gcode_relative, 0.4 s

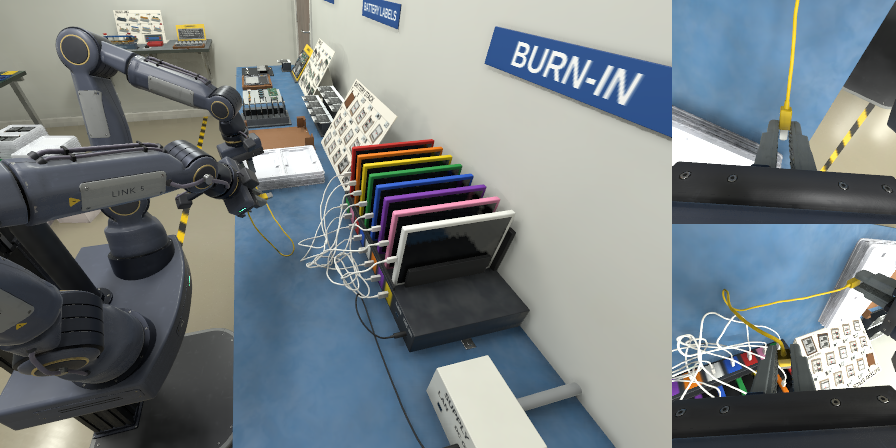R 407 24 196, 42 55 -72, -28 83 48, 13. L 384 240 124, 11 4 -99, -94 -32 -12, 11. Base. Camera 432 -585 607, 20 74 -64, 97 -24 1

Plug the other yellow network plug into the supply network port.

T1 G91 G1 X-8.4 Y-23.8 Z9.7 A-1.5 B-0.4 C-1.5 S8.1
T2 G91 G1 X-2.8 Y-19.6 Z28.9 A1.4 B-4.8 C-11.1 S7.6
